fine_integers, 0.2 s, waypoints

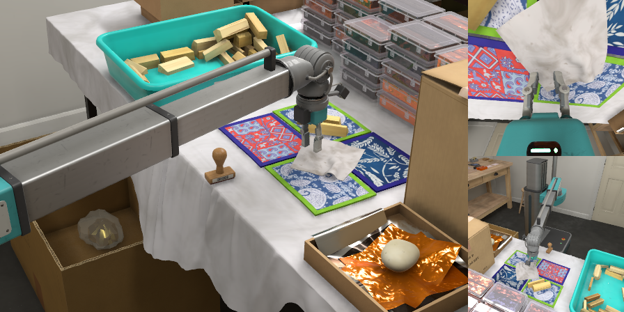R 280 -1017 38, -2 -3 -100, -98 -20 3, 24. Camera -865 -162 888, 74 -42 -53, -50 -87 -1
27950,-101653,3839,24090,-19637,20,2382

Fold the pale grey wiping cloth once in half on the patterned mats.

27120,-101257,3917,22501,-21495,100,2381
